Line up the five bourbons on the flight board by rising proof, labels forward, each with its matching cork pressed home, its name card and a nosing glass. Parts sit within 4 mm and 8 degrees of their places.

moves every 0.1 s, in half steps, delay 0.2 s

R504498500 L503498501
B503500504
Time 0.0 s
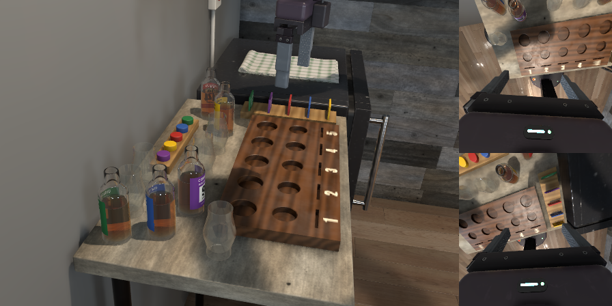C529 R543573527500600500543500590110e616497544 L531567438500600500542500591110e557492368

B512499516
B522499530
R494504501 B531499541
L493504499 B536499547
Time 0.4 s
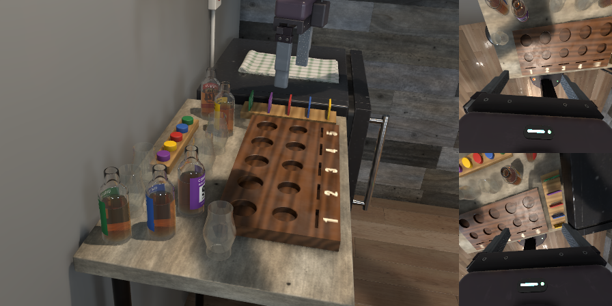C529 R533573522500600500537500593110e606497544 L527567433499600500536500593110e556492366

B537499549
B533499545
B526499535
B515500522
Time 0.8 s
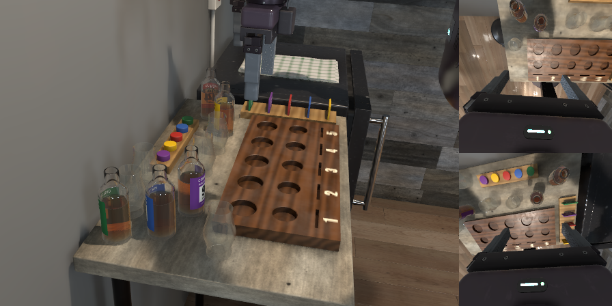C529 R506574511501600500523500597110e577497543 L513568422500600500523500597110e553492359

hold
hold
hold
hold
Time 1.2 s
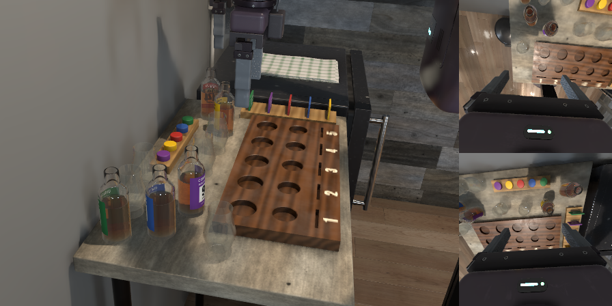C529 R504573508500600500521500598110e570497542 L513567419500600500520500598110e553492356

hold
hold
hold
hold
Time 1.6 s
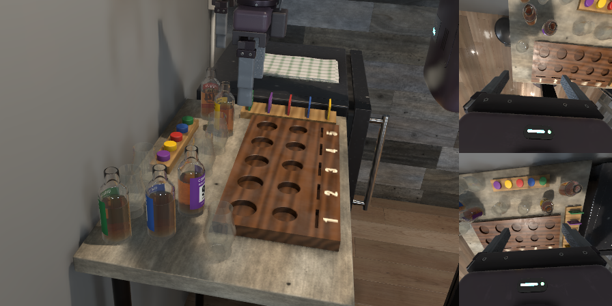C529 R503573508501600500521500598110e570497541 L512567419500600500520500598110e553492357

hold
hold
R501500502500498500460 L501500502500502500460
R500502500500496500460e497494490 L497502504500506500460e499490512
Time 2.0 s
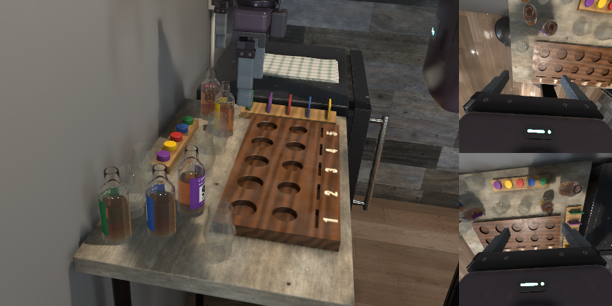C529 R504573508500600500521500598110e570497542 L513567419500600500520500598110e553492357

R500502500500494500460e498490487 L495502504500512500460e503480516
R501500502500494500500e498492487 L495502504500518500500e505478520
R503502501500492500500e497494488 L493504508500524500469e502478523
R500504500500488500463e496494487 L489506510500530500500e496484524
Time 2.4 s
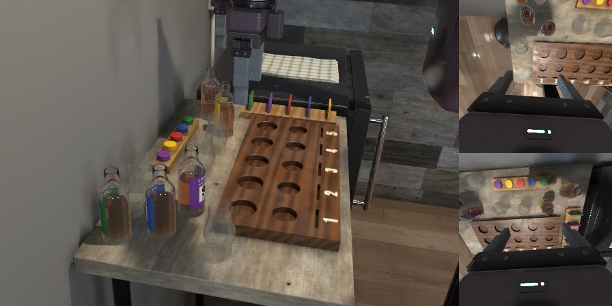C529 R503574508501600500517500599103e570495540 L511568420500600500529500596081e554489359

R497506499500486500500e496494487 L487508511501534502500e491494522
R495508498498484501500e496494487 L486510511501536502500e490498520
R496508500500482500500e497492484 L486510511500536500500
R496508500501480502500e494496483 L487508511500536500500
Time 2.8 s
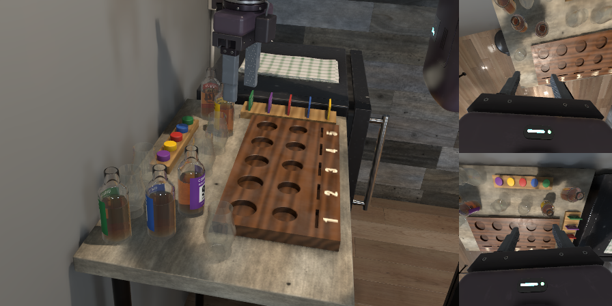C529 R502575508501600500505500600066e570493538 L507570422500600500555500583064e553486363

R496508500501478502500 L487508511501536502500
R496510500500476500500 L488508512501536502500
R496510500500476500500 L486508513500536500500
R496510500500478500500 L486508511500536500500
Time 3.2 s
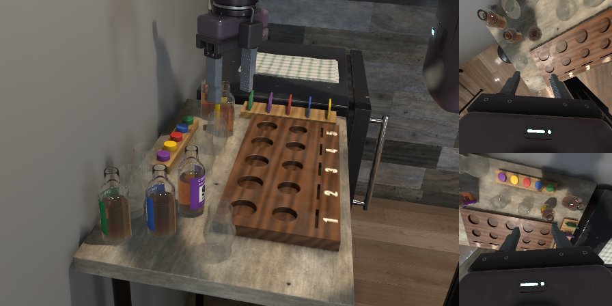C529 R500578508500600500487500599066e570493536 L504572425500600500576500565064e551486367

R494510501500478500500 L486508511500536500500
R496510500500478500500 L488508512500536500500
R496510500500478500500 L488510512501536502500
R496510500498478501500 L490510512499536503500
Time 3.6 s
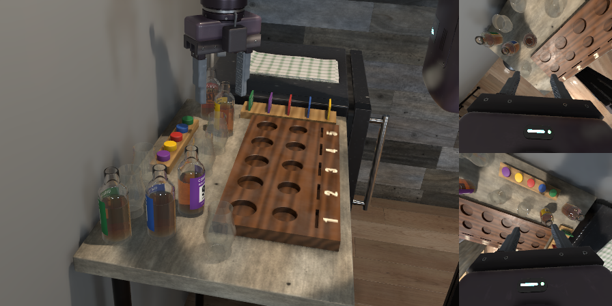C529 R499580508501600500472500596066e568493534 L500574427500600500590500544064e549486371

R496508500498476501500 L488510512498536501500
R496508500501476502500 L486508513500536500500e477518518
R496510500501478502500 L486510511500536500500
R496512500500478500500 L486512509500536500500
